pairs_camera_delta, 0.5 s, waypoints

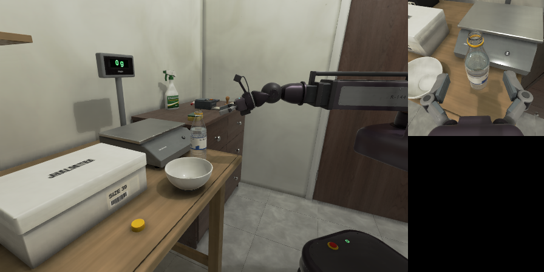R 59 -92 774, -93 31 20, 10 -30 95, 70. Camera 358, 1 -95 -31

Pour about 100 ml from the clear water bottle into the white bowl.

position x=+0 y=+53 z=+17 rotation rx=+0.1 ry=-0.3 rz=+0.9
